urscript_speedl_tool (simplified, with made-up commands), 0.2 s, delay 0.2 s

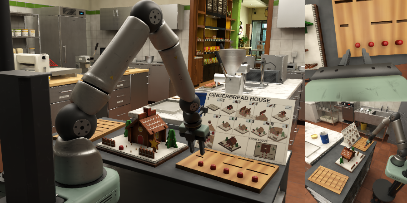R 185 435 1136, 20 94 27, 81 0 -59, 36. Base. Camera 525, 0 20 98, 100 -1 0

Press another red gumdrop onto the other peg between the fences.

speedl(in_tool([0.001, 0.001, 0.007, 0.01, -0.01, 0.00]), a=5)
rq_move(173)
set_base([0.000, 0.000, 0.00])
